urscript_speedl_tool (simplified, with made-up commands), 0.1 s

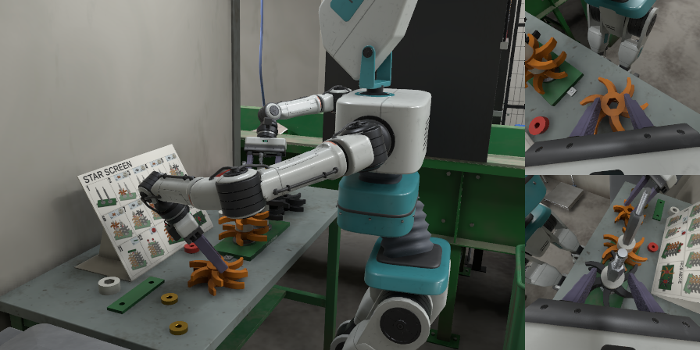R -1 484 1538, -10 82 -56, -99 0 17, 74. L -109 572 1201, 54 82 19, 34 -1 -94, 55. Base. Camera 630, 0 27 96, 100 -1 0

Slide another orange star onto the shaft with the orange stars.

right: speedl(in_tool([-0.050, 0.040, -0.108, -0.09, 0.00, 0.13]), a=5)
right: rq_move(108)
left: speedl(in_tool([0.134, -0.002, -0.117, 0.14, 0.00, -0.21]), a=5)
left: rq_move(165)
set_base([0.000, 0.000, 0.00])
